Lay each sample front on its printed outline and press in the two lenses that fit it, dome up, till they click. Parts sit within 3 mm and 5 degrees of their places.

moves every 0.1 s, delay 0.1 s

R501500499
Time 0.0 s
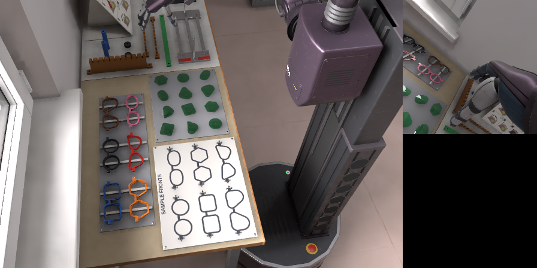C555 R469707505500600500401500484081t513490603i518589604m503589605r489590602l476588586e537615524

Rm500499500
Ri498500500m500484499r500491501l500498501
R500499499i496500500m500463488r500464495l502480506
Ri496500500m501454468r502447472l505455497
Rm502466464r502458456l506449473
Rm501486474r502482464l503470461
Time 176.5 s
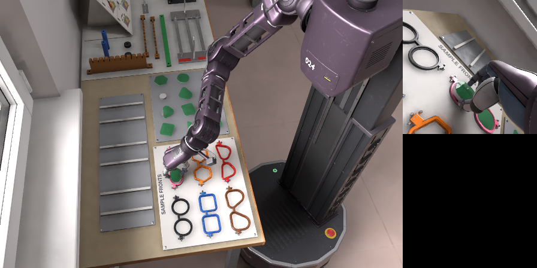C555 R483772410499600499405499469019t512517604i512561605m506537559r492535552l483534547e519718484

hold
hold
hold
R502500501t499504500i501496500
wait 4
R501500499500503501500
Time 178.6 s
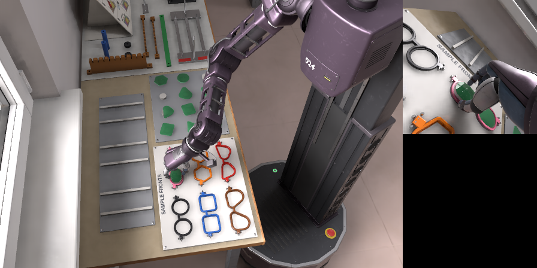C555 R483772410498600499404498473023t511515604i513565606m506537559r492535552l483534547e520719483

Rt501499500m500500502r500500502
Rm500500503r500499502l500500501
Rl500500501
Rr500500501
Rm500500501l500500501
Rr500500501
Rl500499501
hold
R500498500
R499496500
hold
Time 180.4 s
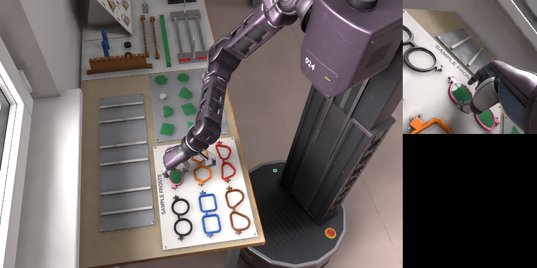C555 R483771410498600499403498474023t512515604i513564606m506537562r492534555l482533550e520719483

Rt500504500i500493500
Rt500504500i500493500
Rt500504500i500493500
Rt500504500i501493500
Rt500504500
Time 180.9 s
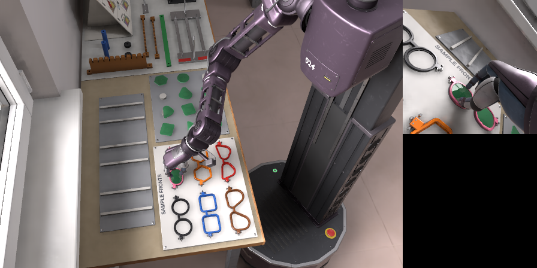C555 R483771410498600499403498474010t513522605i513552606m506537562r492534555l482533550e520719483

Rt500505500
Rt500505500i500498499
Rt500505500
R500501499t500501499i500498499
R500504499t500505498i501495498m500500499r499500499l500500499
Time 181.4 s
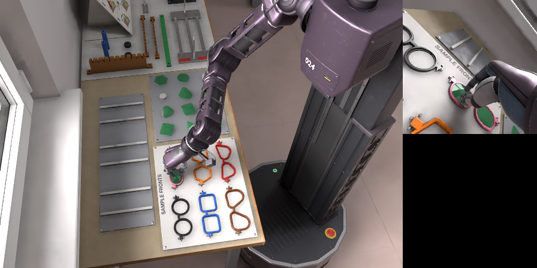C555 R483771410498600499403498474001t513528605i514547605m506537562r492534555l482533550e520719483

R501505499t500502500i500501500m499500500r499500500l500500501
R501506500t500504499i500498499l500501500
R501507500t501508498i501494498m500500498r500500498l500500498
R500508500t502511496i502490496
Rm500500497r500500498l501500498
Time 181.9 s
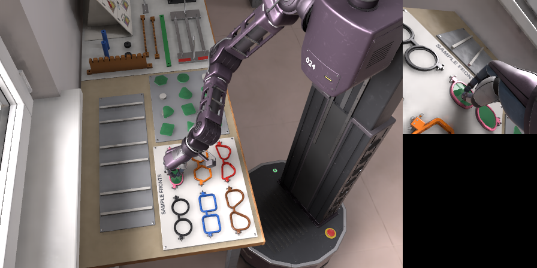C555 R483773410498600499403498474000t512533603i514542603m505537561r491534554l482533549e521719483

R499507500m500500497r500500498l501501498
R499506500r500500498
Rm500500497r500500498l500500498
Rr500500498l500500498
R499505500m500500498r500500498
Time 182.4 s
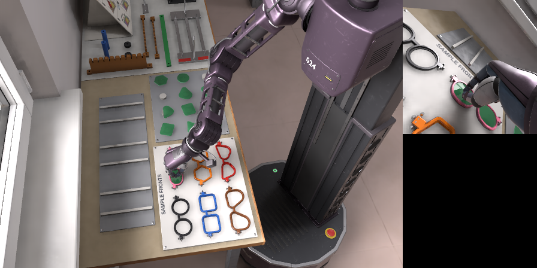C555 R483773410498600499403498474000t512533603i515541603m505537557r491534551l482534546e521719483

Rm500500498r500501498l500500498
Rm500500498r500501498
Rm500500498r500501498l500501499
Rm500501498l500501499
Rr500501499
hold
Rr500501499l500501500
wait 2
R499504500
R498502500
R498498500
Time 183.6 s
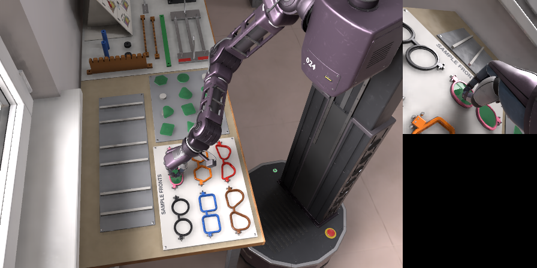C555 R483773410498600499403498474000t513533603i515541603m505538553r492536547l482535543e521719483

R499495500
R500495499
hold
R501500500
R501501500
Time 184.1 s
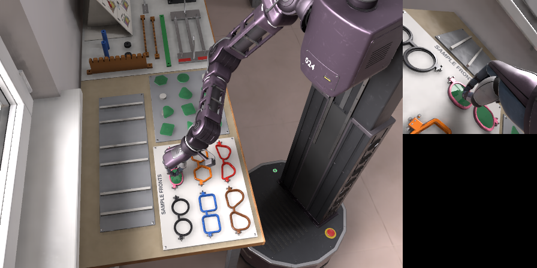C555 R483771410498600499403498474000t513534603i515542603m505538553r492536547l482535543e520719484

hold
hold
hold
R501497505t501507498i500494498
R500494511t501498500i499505501m500500502r500499502l500500501
R498491520500501500500t500483502i498520502m500499504r500499503l501498504
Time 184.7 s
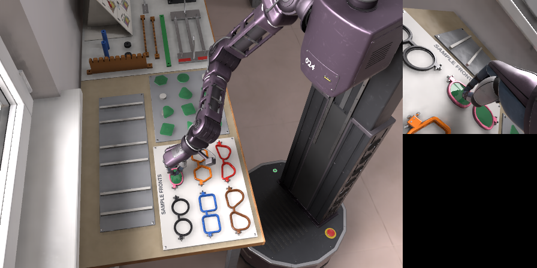C555 R483771412498600499403498474000t512534603i514542604m505538553r492536547l482535543e520719484

R496489525500503500500t500475502i498527502m500499508r500499505
R495492532500509500500t500478501i499523501r500499504l500499503
R494495537500514500500
R493499538501517500500m500500503r500500502l500500501
R491500537501517500500r500499503l500499503e498490519
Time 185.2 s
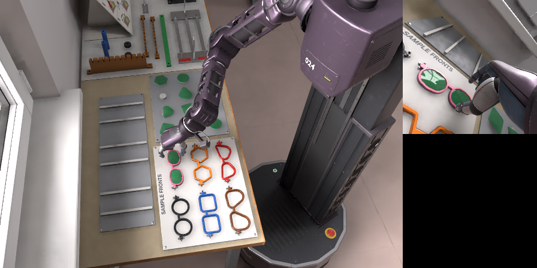C555 R480767428498600499401498488033t513509605i513571606m505537561r492534552l482534547e521716496

R493500532500515500500e474470519
R494500530500513500500e455452516
R494501534501513500500e461453513
R495504535502511500500
R497505531501508499500
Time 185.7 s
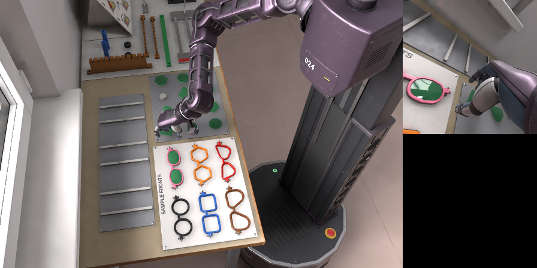C555 R475768447497600501401497515034t513507605i513571606m505537563r492533555l482533550e508699506

R498506524
R498505517
R498505511
R498503507
hold
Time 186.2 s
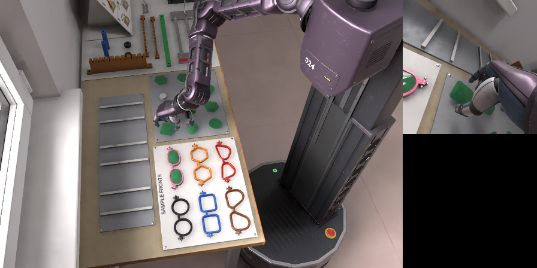C555 R474771455498600501402498519034t513507605i513571606m505537563r492533555l482533550e509696510

hold
hold
R501502499
R501505499
R501506499
R501505499500500501500
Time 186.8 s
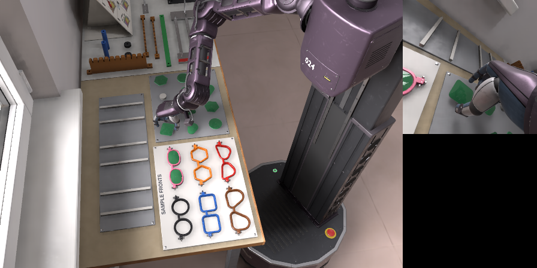C555 R474772456498600501402498519034t513507605i513571606m505537563r492533555l482533550e510697511

R501504499
R501503498
R501502498
R501501499
hold
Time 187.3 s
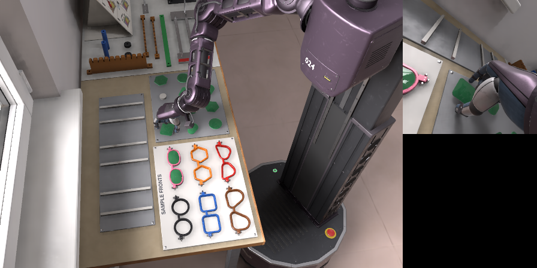C555 R474774455498600501402497519034t513507605i513571606m505537563r492533555l482533550e510698510

hold
hold
R501499498
Re497497499
R500499498
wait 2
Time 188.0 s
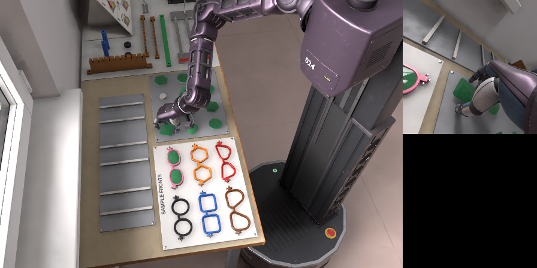C555 R474774455497600501402497519034t513507605i513571606m505537563r492533555l482533550e509697509

hold
Rt500505500i500496500
hold
Rt500505500i500496500
Rt500504500i500495500
Rt500504500i500495500
Rt500504500i500495500
